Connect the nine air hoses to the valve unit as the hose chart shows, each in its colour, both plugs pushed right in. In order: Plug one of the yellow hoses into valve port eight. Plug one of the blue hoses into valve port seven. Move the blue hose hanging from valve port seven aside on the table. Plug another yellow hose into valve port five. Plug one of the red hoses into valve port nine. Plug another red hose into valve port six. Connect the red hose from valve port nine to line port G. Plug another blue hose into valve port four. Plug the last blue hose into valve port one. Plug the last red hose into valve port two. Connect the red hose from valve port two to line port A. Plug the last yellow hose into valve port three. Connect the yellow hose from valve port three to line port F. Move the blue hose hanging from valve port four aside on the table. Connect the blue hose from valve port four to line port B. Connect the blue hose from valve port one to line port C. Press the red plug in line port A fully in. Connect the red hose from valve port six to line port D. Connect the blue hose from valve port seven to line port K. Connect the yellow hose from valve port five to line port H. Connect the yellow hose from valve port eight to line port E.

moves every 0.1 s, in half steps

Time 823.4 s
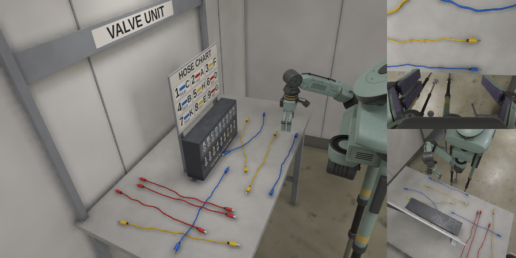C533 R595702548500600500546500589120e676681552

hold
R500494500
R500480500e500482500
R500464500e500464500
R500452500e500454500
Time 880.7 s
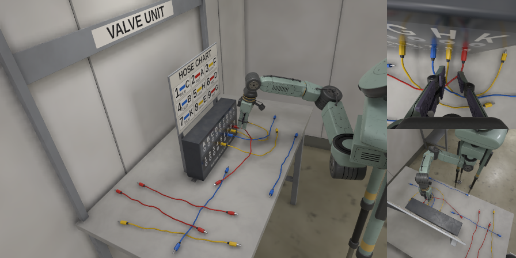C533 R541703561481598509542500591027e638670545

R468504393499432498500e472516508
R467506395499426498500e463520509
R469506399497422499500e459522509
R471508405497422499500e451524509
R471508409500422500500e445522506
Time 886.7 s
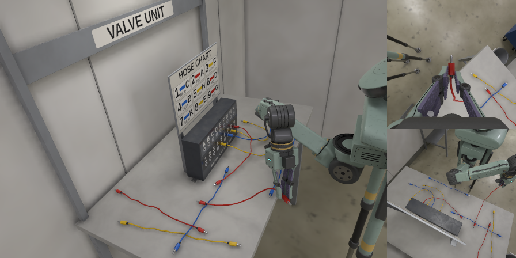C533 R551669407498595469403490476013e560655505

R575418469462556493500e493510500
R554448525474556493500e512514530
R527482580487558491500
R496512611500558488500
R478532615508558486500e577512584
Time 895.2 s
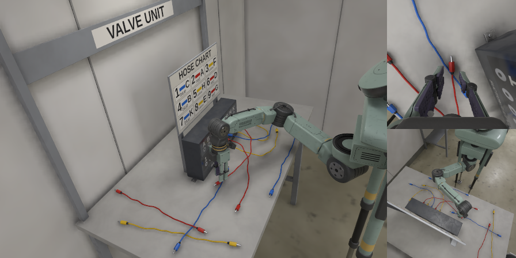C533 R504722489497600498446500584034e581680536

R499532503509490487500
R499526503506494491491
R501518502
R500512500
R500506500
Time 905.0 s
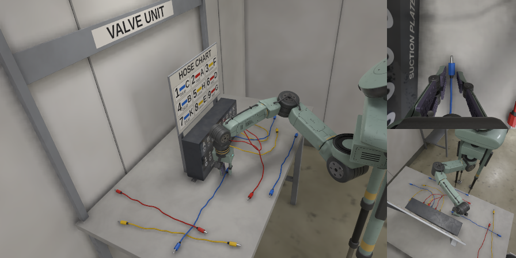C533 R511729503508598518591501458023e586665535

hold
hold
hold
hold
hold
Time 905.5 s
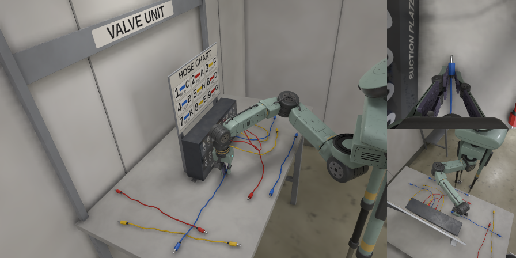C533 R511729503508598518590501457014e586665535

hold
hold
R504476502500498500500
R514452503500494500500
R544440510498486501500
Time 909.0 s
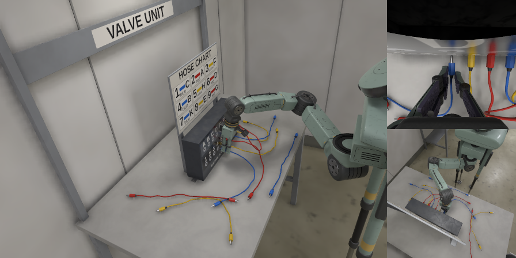C533 R515712524483598509548500588013e609673545

R490500506
R490500506
R488500507
R485500507501500502500
R485500507502500503500
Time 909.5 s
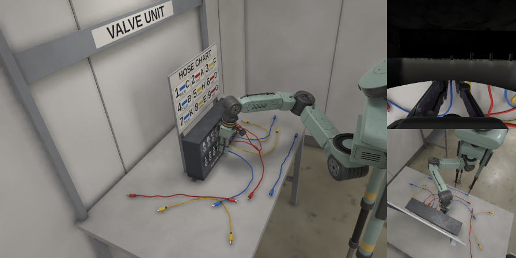C533 R513712525484598509548500588013e607672545

R485500507
R483500511
R483500511
R492500505
R498500501501500502500
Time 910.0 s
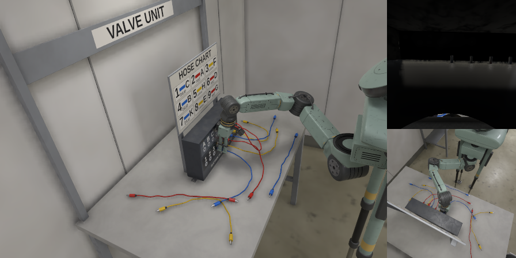C533 R511712526483598509548500588013e606672545

R500500500
R502500499
hold
hold
R500500500500500500512
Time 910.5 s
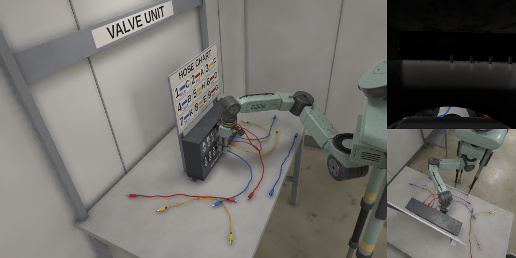C533 R511712526483598509548500588013e606672545

hold
hold
hold
hold
hold
R503490498
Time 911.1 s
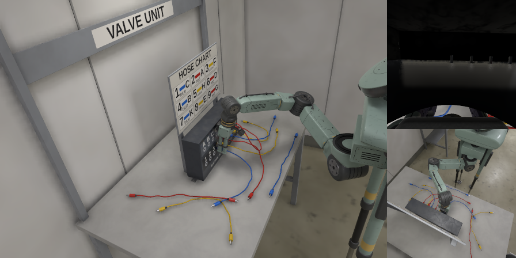C533 R511712526483598509548500588026e606673545

R510470494
R526456481500496500500e518474495
R547460459500484500500e535478499
R564476436500470500508e544494506
R570500423500452500500e543518513
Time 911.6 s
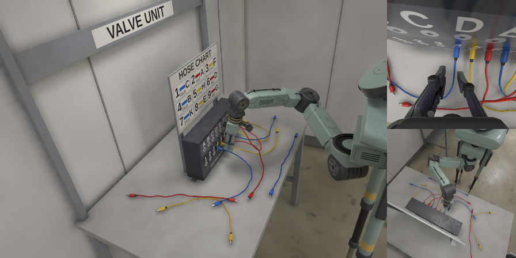C533 R521704518481598508537500593026e613669545

R567516418500438500500e535530514
R564522415499428498500
R562520418499426498500
R560520419499424498500
R560520419499424498500e498542508
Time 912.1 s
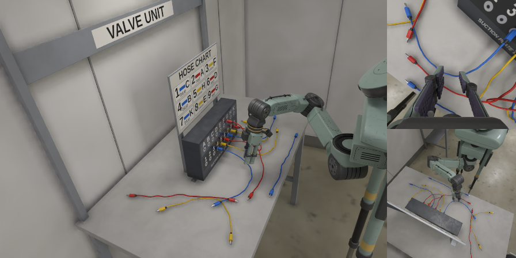C533 R538708496480598496476499597034e619679548

R560520419499426498500e493540507
R560522419499428498500e484540505
R560522422499436498500e479536504
R556526427499444498500e475532502
R545530441499458498500e477528500
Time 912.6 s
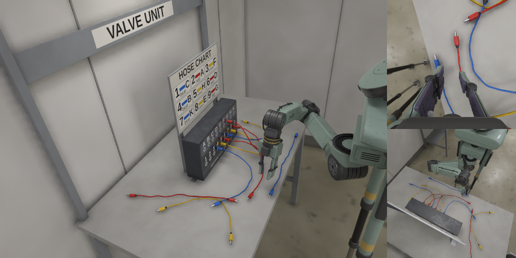C533 R552713478485598487428499569034e615688549

R533532455499472498500e485524502
R517530475e494516502
R507524489497496499500
R502514496
R500506500499500498500
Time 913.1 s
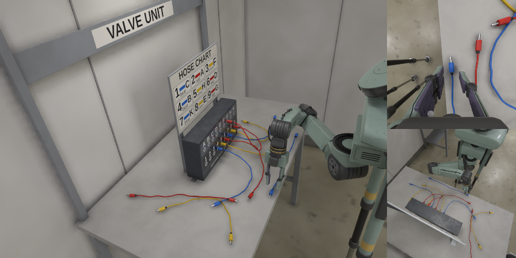C533 R558721469488598483417499555034e614693549

hold
hold
hold
R501516502500494500500
R499530503500490500493
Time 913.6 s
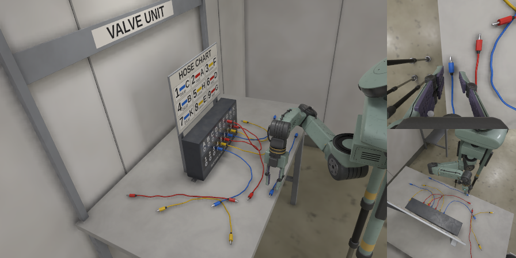C533 R558722470489598483416500554034e614694550

R499534503500490500500
R501526502500494500490
R501520502
R500512500
R500506500
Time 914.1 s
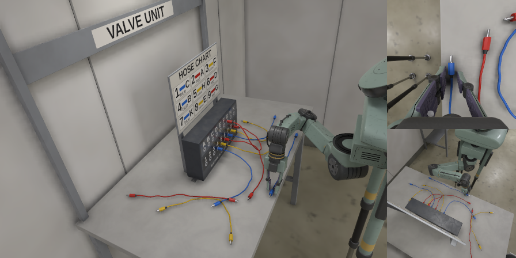C533 R558729470490598482413500550024e614699550

hold
R500502500500500500476
hold
hold
hold
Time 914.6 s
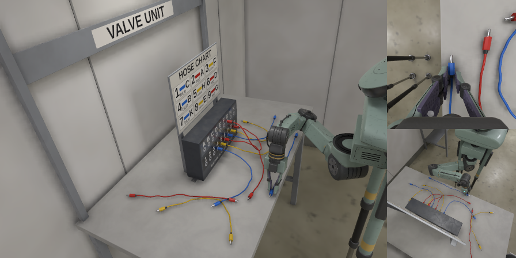C533 R558729470490598482413500550014e614699550

hold
hold
hold
hold
R498476504500502500500
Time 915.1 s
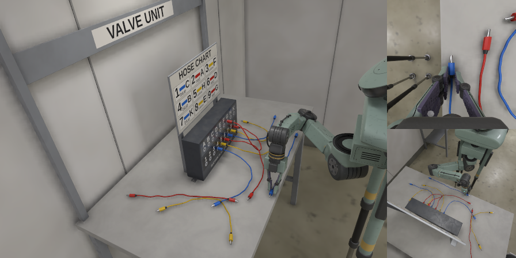C533 R558729470490598482413500550013e615699550

R495452510500508500500
R481438533500522500500e513458501
R463440558500536500500e527454502
R453450579500550500500
R447462592500560500500
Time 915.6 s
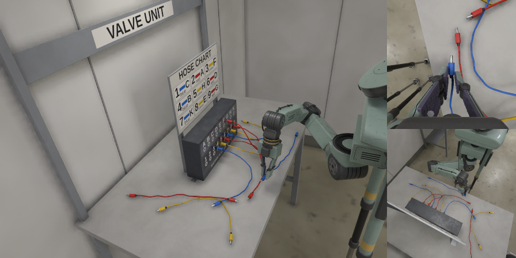C533 R552715482486598485429501570013e619690550

R446470595501564502500
R445472593503568501500
R446474591503570501500e513456494
R444476587503570501500e505452492
R436480564501570502500e481450488
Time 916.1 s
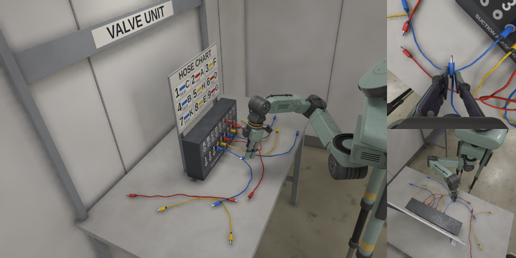C533 R537707506481598496483501599013e623680549

R426486532501570502500e453450485
R418498483503566501500e424444477
R418512441503560501500e407446469
R417518425501554502500e398456462
R422520433499540503500e408474463
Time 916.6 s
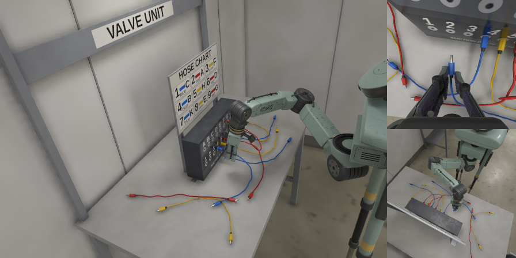C533 R516707501482598508540500592013e603667542

R428520453499524503500
R436520474
R455514493
R470510505
R484506505
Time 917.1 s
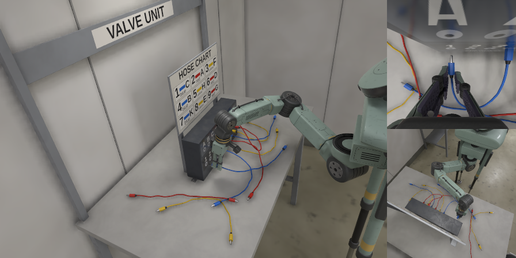C533 R502711496483598510550500587013e589667536

R496504500500500500500
hold
hold
R500500500
R497500502
